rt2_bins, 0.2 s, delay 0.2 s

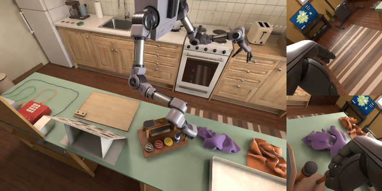R 513 -415 114, 1 0 -100, 83 55 1, 17, tips 15 29 125, 22 62 126, 5 61 126, -12 43 55, -28 40 51. L 592 424 256, 0 0 -100, -100 0 0, 96, tips 15 12 123, 26 -105 124, 5 -106 125, -16 -106 122, -40 -102 103. Base. Camera 550 -901 892, -42 55 -72, 80 59 -1

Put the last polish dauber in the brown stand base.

0 128 128 128 128 128 128 196 128 125 128 128 131 128 128 131 128 128 128 128 128 128 128 128 128 128 128 128 128 0 128 128 128 128 128 128 128 128 128 128 128 128 128 128 128 128 128 128
